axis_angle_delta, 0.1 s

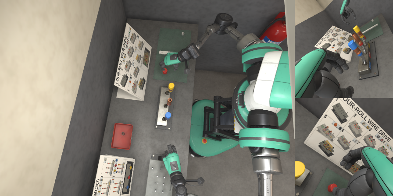R 481 -173 224, 0 0 -100, 100 0 0, 50, tips 15 14 125, 23 79 125, 6 79 126, -10 40 66, -21 39 59. L 418 304 208, 14 -38 -91, -32 86 -40, 37, tips 15 -21 124, 24 -73 125, 6 -73 125, -10 -41 66, -21 -40 59. Base. Camera 493 336 1281, 8 -28 -96, -99 -13 -5

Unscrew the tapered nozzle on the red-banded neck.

right position: -1.0 4.2 1.3; rotation: -0.67 0.71 -0.21 0.1; thumb: 0.0 0.0 0.0; ring: 0.0 0.1 -0.1; little: 0.0 0.0 0.0
left position: 0.0 0.0 0.0; gripper: 3.7; thumb: 0.0 0.0 0.0; middle: 0.0 0.0 0.0; ring: 0.0 0.0 0.0; little: 0.0 0.0 0.0
base: 0.0 0.0 0.0
